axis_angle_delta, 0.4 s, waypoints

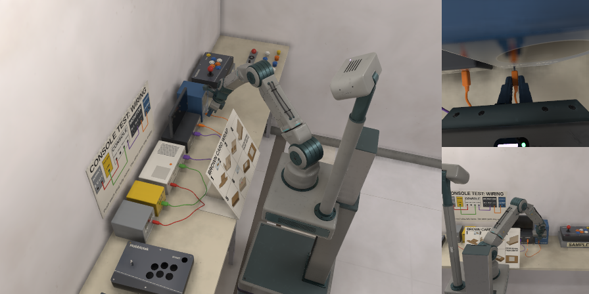R 618 -341 55, 39 2 -92, 6 -100 0, 11. Base. Camera 28 1195 1505, 22 -66 -72, -94 -33 1

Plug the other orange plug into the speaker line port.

position: 0.5 0.0 -0.1; rotation: 0.59 0.25 0.77 0.1; gripper: 0.5
base: 0.0 0.0 0.0
